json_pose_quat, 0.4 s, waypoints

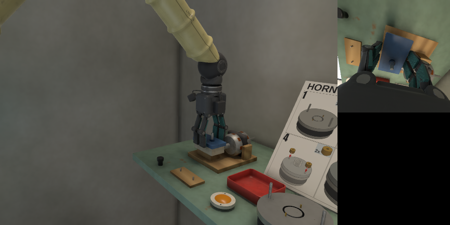R 785 -119 75, 1 0 -100, 99 -10 1, 66. Camera 204 -656 367, 59 76 -26, 79 -61 0
{"arm": {"position": [0.785, -0.119, 0.075], "rotation": [0.002, 0.742, 0.671, 0.004], "gripper": 0.066}}

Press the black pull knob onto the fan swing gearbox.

{"arm": {"position": [0.785, -0.119, 0.085], "rotation": [0.000, 0.742, 0.671, 0.003]}}
